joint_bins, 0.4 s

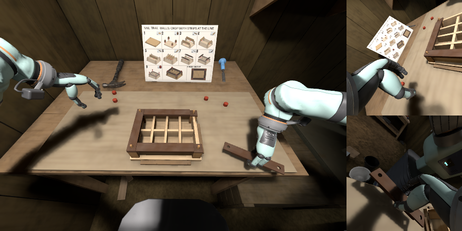R joints 74 88 -71 126 160 -102 -71, 300 -261 66, 0 -1 -100, -89 46 0, 25, tips 13 20 105, 18 57 106, 3 57 106. L joints 40 68 3 124 118 -114 55, 444 279 183, 0 0 -100, -87 50 0, 40, tips 13 -13 105, 18 -66 106, 3 -65 105. Torso joints 222. Base. Head 1 42. Camera 154 1 460, 63 1 -77, 1 -100 0

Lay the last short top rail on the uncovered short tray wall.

129 129 136 141 113 176 166 32 128 128 128 128 128 128 128 128 128 128 128 128 128 128 128 128 127 128 128 128 128 128 128 128 128 128 128 128 128 128 128 128
